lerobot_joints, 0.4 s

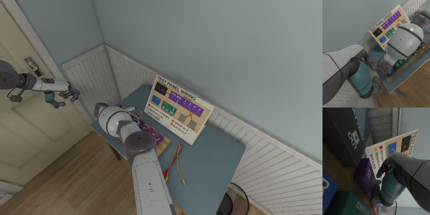R joints 79 -18 -99 34 25 -114 74, 717 87 56, -31 -71 -63, 84 -52 18, 11, tips 24 36 133, 26 80 135, 8 54 95. L joints 96 83 -80 116 94 -53 -9, 599 384 336, 0 1 -100, -76 64 0, 10, tips 25 -37 133, 26 -80 135, 8 -54 93. Torso joints 523. Base. Camera 233 -125 910, 60 9 -80, 18 -98 3
{"right_j1.pos": 78.9, "right_j2.pos": -18.2, "right_j3.pos": -99.4, "right_j4.pos": 33.8, "right_j5.pos": 25.1, "right_j6.pos": -114.2, "right_j7.pos": 73.9, "right_grip.pos": 9, "right_thumb_x.pos": 23.9, "right_thumb_y.pos": 36.1, "right_thumb_z.pos": 133.1, "right_index_x.pos": 26.0, "right_index_y.pos": 80.4, "right_index_z.pos": 135.4, "right_middle_x.pos": 8.0, "right_middle_y.pos": 54.5, "right_middle_z.pos": 95.3, "left_j1.pos": 95.7, "left_j2.pos": 82.9, "left_j3.pos": -80.2, "left_j4.pos": 115.6, "left_j5.pos": 93.7, "left_j6.pos": -53.1, "left_j7.pos": -9.5, "left_grip.pos": 8, "left_thumb_x.pos": 24.6, "left_thumb_y.pos": -37.0, "left_thumb_z.pos": 133.2, "left_index_x.pos": 26.0, "left_index_y.pos": -79.5, "left_index_z.pos": 135.3, "left_middle_x.pos": 8.5, "left_middle_y.pos": -54.2, "left_middle_z.pos": 92.9, "t1.pos": 522.6, "forward.pos": 0.0, "left.pos": 0.0, "turn_left.pos": 0.0}

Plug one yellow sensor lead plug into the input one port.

{"right_j1.pos": 84.3, "right_j2.pos": -19.5, "right_j3.pos": -98.6, "right_j4.pos": 32.6, "right_j5.pos": 27.0, "right_j6.pos": -115.3, "right_j7.pos": 69.8, "right_grip.pos": 9, "right_thumb_x.pos": 25.0, "right_thumb_y.pos": 36.4, "right_thumb_z.pos": 133.4, "right_index_x.pos": 25.9, "right_index_y.pos": 80.0, "right_index_z.pos": 135.3, "right_middle_x.pos": 8.1, "right_middle_y.pos": 54.5, "right_middle_z.pos": 93.3, "left_j1.pos": 95.7, "left_j2.pos": 82.8, "left_j3.pos": -80.2, "left_j4.pos": 115.6, "left_j5.pos": 93.6, "left_j6.pos": -53.2, "left_j7.pos": -9.3, "left_grip.pos": 8, "left_thumb_x.pos": 24.5, "left_thumb_y.pos": -37.0, "left_thumb_z.pos": 133.1, "left_index_x.pos": 25.9, "left_index_y.pos": -79.5, "left_index_z.pos": 135.3, "left_middle_x.pos": 8.4, "left_middle_y.pos": -54.2, "left_middle_z.pos": 93.2, "t1.pos": 522.6, "forward.pos": 0.0, "left.pos": 0.0, "turn_left.pos": 0.0}
